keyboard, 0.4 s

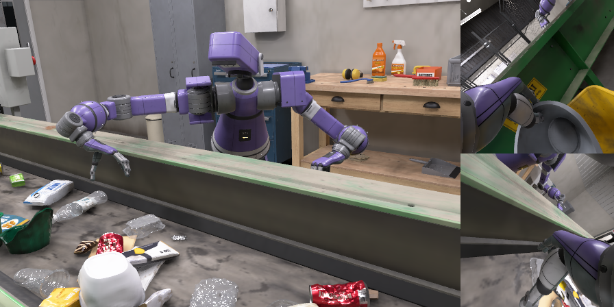R -450 484 1408, 8 97 -21, 99 -5 13, 96, tips 15 -13 122, 21 106 124, 4 108 124, -12 109 121. L 275 570 1401, -22 93 -29, 87 33 38, 1, tips 16 -39 124, 21 -57 125, 4 -54 125, -12 -50 121. Camera 644, -2 29 96, 100 6 0

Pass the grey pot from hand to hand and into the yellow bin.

R> a73 f26 w35 i1 e19 j5 x1 L> d4 f16 w1 x1 thumb 0 15 6 index 1 -10 3 middle 0 -6 2 ring 0 -1 0
